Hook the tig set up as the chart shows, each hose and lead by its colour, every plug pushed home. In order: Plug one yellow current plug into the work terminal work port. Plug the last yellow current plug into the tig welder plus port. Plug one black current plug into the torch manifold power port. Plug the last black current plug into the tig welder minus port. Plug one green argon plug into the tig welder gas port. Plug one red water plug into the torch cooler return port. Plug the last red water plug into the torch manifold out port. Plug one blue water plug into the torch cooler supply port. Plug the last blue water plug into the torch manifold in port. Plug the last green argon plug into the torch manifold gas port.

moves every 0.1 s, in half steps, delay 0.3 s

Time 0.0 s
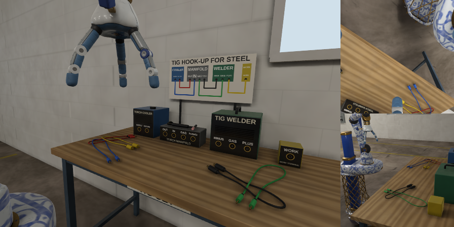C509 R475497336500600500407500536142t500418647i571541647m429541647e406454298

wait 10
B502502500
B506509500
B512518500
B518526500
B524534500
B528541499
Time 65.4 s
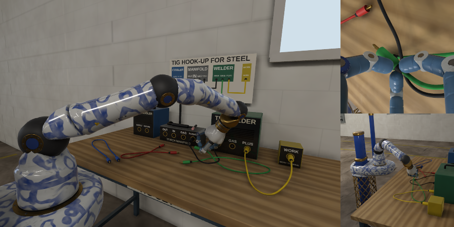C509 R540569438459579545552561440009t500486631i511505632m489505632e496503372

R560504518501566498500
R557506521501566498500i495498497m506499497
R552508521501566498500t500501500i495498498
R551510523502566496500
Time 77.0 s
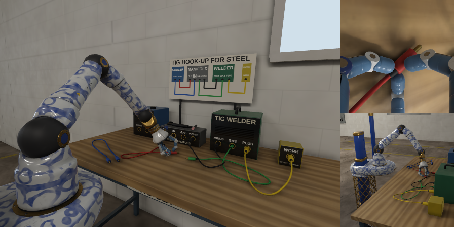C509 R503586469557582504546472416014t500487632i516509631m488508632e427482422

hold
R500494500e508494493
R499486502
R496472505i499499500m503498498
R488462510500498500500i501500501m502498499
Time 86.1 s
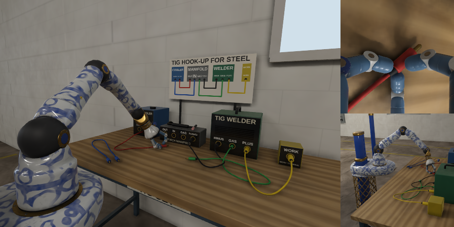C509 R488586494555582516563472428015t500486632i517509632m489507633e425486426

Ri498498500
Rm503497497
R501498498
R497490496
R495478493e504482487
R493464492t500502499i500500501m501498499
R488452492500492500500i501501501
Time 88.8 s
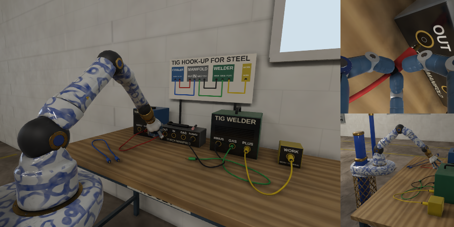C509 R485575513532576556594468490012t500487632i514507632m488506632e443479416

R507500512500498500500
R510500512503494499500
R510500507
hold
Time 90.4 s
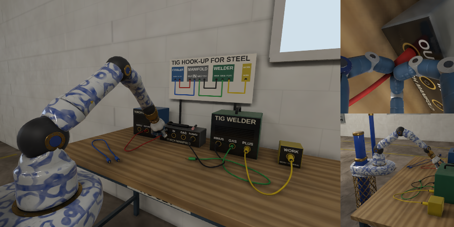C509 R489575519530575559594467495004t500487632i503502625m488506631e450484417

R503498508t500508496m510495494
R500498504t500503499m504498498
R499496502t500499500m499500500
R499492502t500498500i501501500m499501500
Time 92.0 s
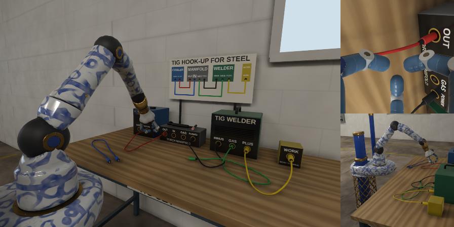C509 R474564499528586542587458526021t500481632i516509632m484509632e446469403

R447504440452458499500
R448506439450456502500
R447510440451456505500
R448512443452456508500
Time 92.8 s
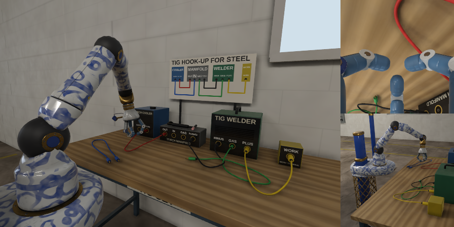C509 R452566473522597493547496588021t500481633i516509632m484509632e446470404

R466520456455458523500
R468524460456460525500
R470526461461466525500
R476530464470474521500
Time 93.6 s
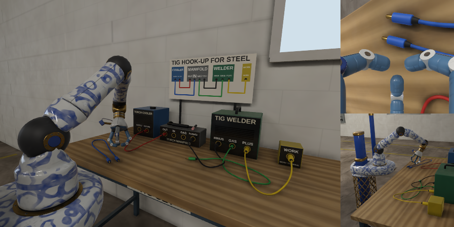C509 R437575452513584447486554583021t500481633i516509632m484509632e451484417

hold
hold
R500512491
R500526482
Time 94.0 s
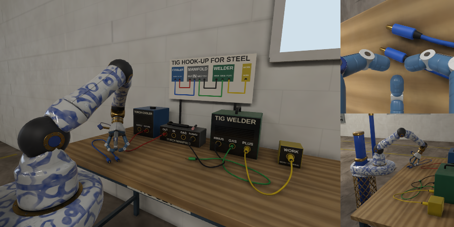C509 R436579449513582444481557580021t500481633i516509632m484509632e451486418

R501532485
R501528494
R500522500e508514506
R500516500502496501500
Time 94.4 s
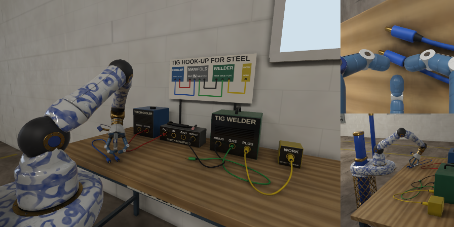C509 R436582447513582444482557580021t500481633i516509632m484509632e452487418

R500508500502486501500
R500504500500476500500
R500504500500468500500m500502501
R499506497500462500500i501501501
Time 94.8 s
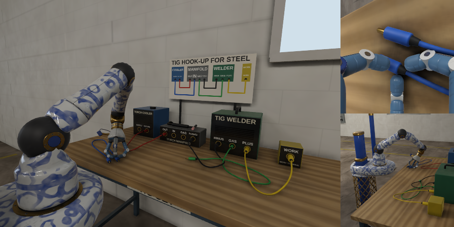C509 R436587447514582445481557580021t500481633i516509632m484508632e453489420

R497506496500462500500
R498508499500468500500m500503501
R500508500500480500500
Rm500504501
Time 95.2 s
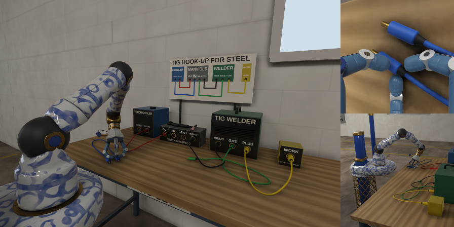C509 R436587447525582449465557574021t500481632i516509632m483508632e450488420

Ri502502502
hold
Rt500500501i499500501m503502501
Rt500500501i497498501m505499501
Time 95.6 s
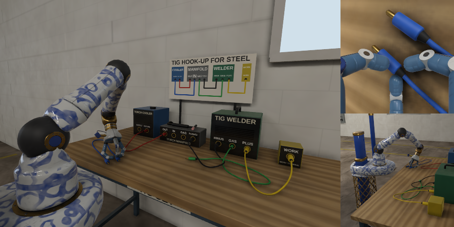C509 R436587447532582453454557568021t500480632i516509632m483508632e449487420

Rt500500501i496498500m505499500
Rt500501500i496498500m505499500
Rt500501500i495498500m501501500
Ri495498500
Ri495498500
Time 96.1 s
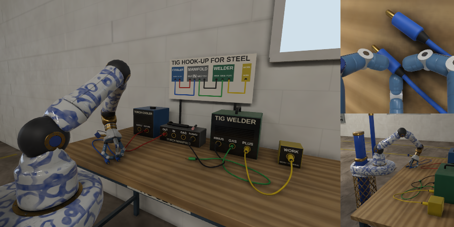C509 R436587447532583454454556568019t500480633i514507633m486507633e449487420

Ri495498500
Rt500501500i499500499m502501499
Rt500504499i496498497m505499498
Rt500504498i496498496m506499497
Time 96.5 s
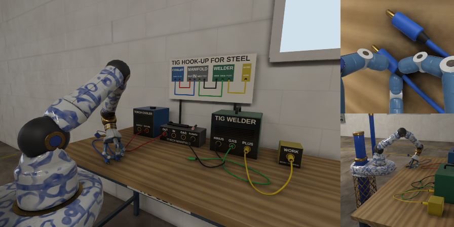C509 R436587447533582454454557568015t500480632i509505633m486506633e448487420

hold
Ri495498496
hold
hold
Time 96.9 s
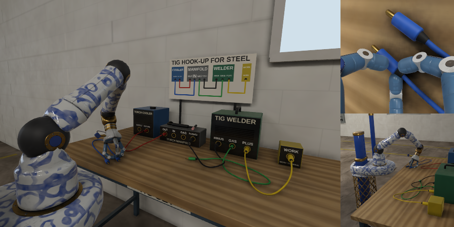C509 R436587447533582454454557568014t500480632i509505633m486506632e448487420

R501498498
R501488498
R500474504t500502500i495498497
R499462515498498499500m505499497e498492495
R497456534498488499500m505499498e492498503
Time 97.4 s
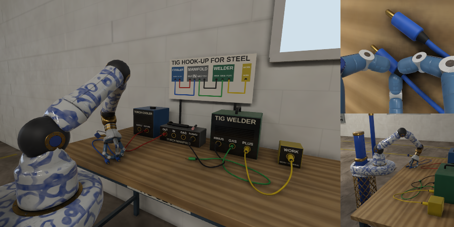C509 R436587447533582454454557568012t500482631i509504632m487506632e448487420

R495452551498474499500
R494458562498458499500t500501500m506499498
R494468566499444497500i494498497
R492478570499438497500
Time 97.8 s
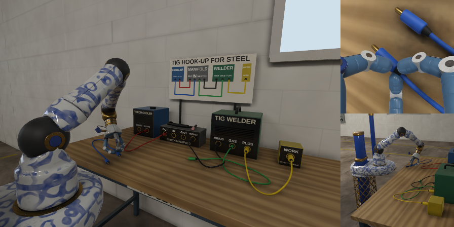C509 R436580450534582454452557566011t500484631i509504632m487505632e448485419

R493480574499436497500t500501500m506499497
R493484579501436498500t500502500
R493488583502436496500e483510512
R495490587502436496500i494497496e489512513
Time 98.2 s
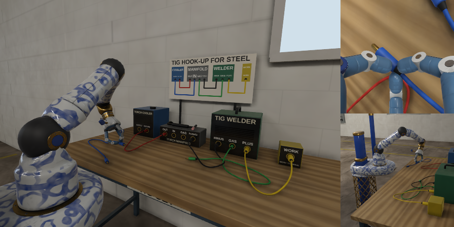C509 R435572464549581468432559544010t500484631i509504633m488505633e441485422

R495494591502436496500i493497496m506498497e491510509
R495496591504436497500e494508508
R497500592504436497500e502510505
R498500590504436497500t500501500m507498496e509508504
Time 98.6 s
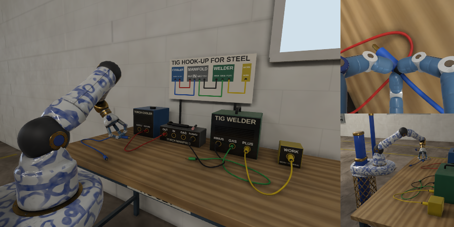C509 R434569482560580492421560510009t500485631i509504633m488505633e438488425

R499504589504436497500e515508501
R501506585504436497500e523508498
R504508582504434500500e530510497
R505510580504434500500t500501500e536514495
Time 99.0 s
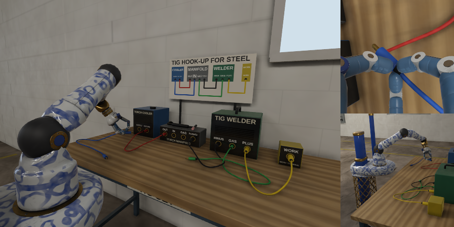C509 R433569502559579519426562475009t500485631i509503634m488505633e437490427

R508512580504438500500e538522499
R510516579504450500500e530534508
R514520576504464500500e518544518
R514522563504480500500
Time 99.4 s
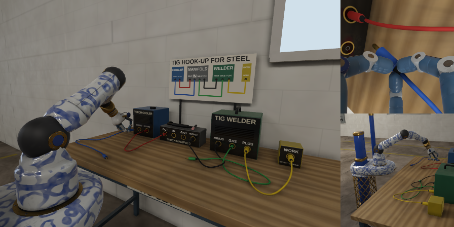C509 R433570521545578544445563445009t500486631i509503634m488505633e442493427

R512520544t500501500
R507512521
R504504506
R502500501
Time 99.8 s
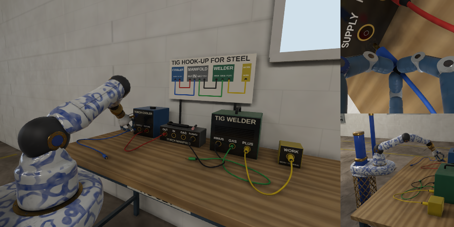C509 R435574536533577555462564433008t500486631i509503634m488505633e446502430

hold
hold
R506498501
R510496503
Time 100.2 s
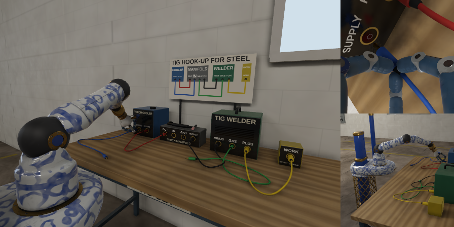C509 R436575539532576556462565434008t500486631i509503634m488505633e445504432

R509496504
R506498505
R507498508
R508498511
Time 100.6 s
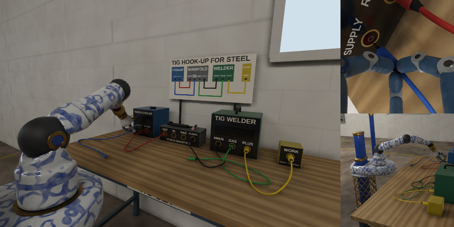C509 R437575539532576556462565434008t500486631i509503634m488505633e446504432

R507500512503500499500
R507502512
R505502507503502499500
R503500504
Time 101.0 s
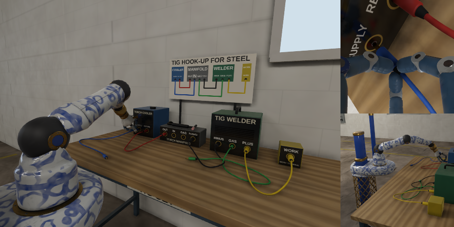C509 R438575541532576556462565434008t500486631i509503634m488505633e445506432

hold
hold
R504500506t500503499i489495493m510496494
R505500509503500499500t500506496i485492488m515493489
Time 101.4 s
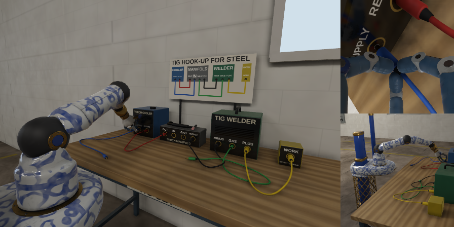C509 R439575543533575557462566435008t500486631i509504634m488505633e445507433

R507500512t500507496i484492487m516493489
R510500516
R511498519m516493489
R514500520i483492488
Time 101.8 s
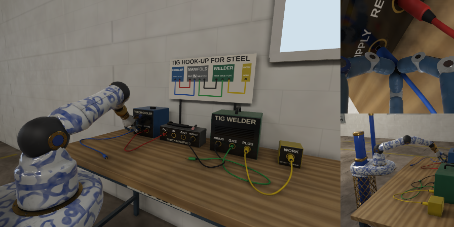C509 R440575543533575558462567436007t500488629i509504634m488505633e444507433

R512500517t500502499
hold
R509500513i483491487m517492488
Rt500502500
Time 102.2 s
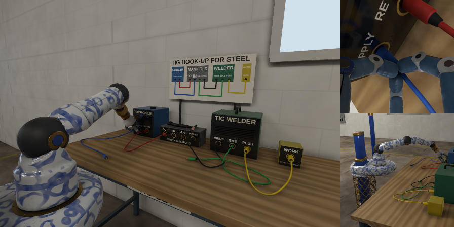C509 R440575545533575557462566435004t500492627i509504633m488505633e444509434

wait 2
Ri482490487
R508500511i483491488m516492489
R505500504t500496501i491495492m509495493
R503500499t500491504i502502498m500501498
R503496499t500488505i507505499m495504499
R501490498t500489505i508506500
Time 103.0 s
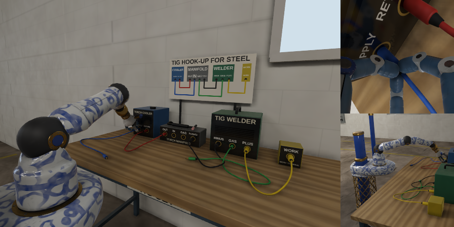C509 R440575545533575558462566436004t500493628i509505634m488506633e443509434

R495484491m495504500
R489474477t500498500i503502500m498502500e509472487
R484464461e516458477
R478462440499508502500m501500500e512446470
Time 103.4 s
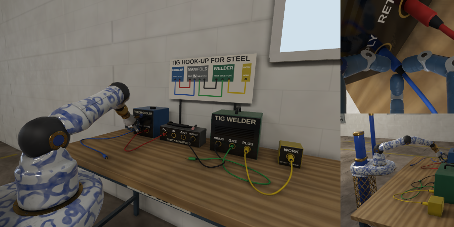C509 R441574545533574558462567436020t500481633i515509633m484509632e444508434

R470466416494528508500e497440470
R466472405491544513500e483446476
R467480408490556515500e476462486
R470490412490560515500e471476495
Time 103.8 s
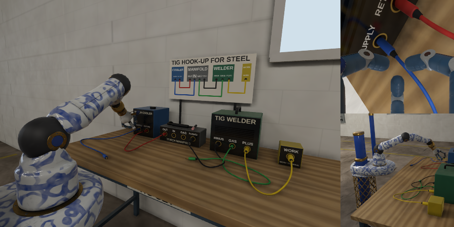C509 R437567535535575557459567438023t500481632i516510632m483510632e446499429

R472496413489562513500e471484499
R471498410490564511500e473488500
R472502406489564508500e477490502
R472506406489564508500
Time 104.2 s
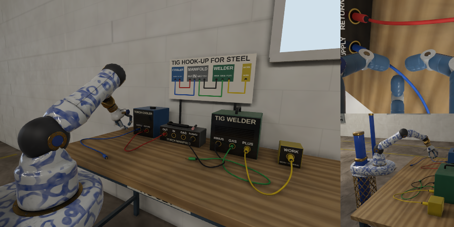C509 R430564515545581537431558457022t500481632i517510632m484510632e443490425

R472508406490564506500
R474510407491566505500
R475514410490566502500
R478516413491564500500e496506505
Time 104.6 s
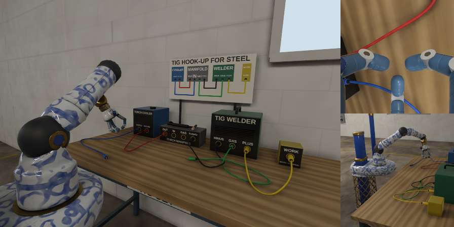C509 R425565495550586512415551489022t500481632i517510632m484510632e438487424

R480518419492564498500
R484520423493564496500
R485522430492564494500
R487526436493562492500
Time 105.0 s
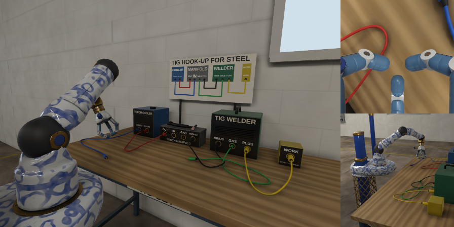C509 R420568476548586486418550526022t500481632i517510632m484510632e436485424

R489530441493554492500
R492532447494540495500
R498534459496522498500e514510503
R500528473500510500500e514508503
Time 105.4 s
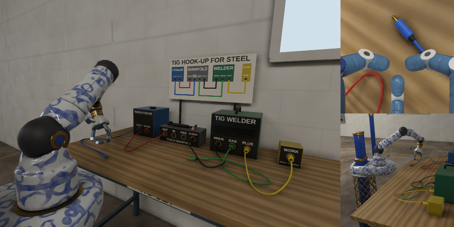C509 R417573461541584463439555557022t500481632i517510632m484510632e435486424

R500516487
hold
hold
hold
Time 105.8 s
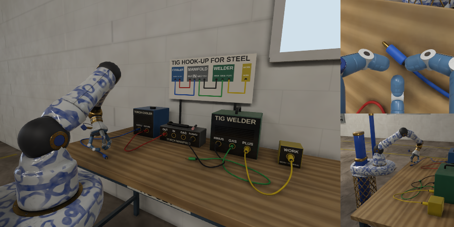C509 R417579453536582456449557564022t500481632i517510632m484510632e437488425

R507512499
R513524497500498500500
R511528496
R504526497
R500524500
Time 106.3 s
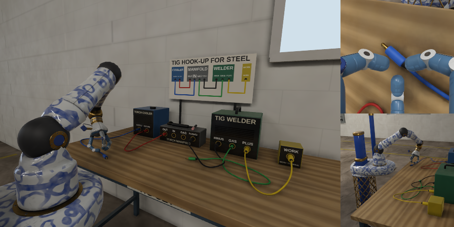C509 R417581453536582456449557564022t500481632i517510632m484510632e438488425

R500522500
R500512500500500500500
hold
Ri500502501m500502501
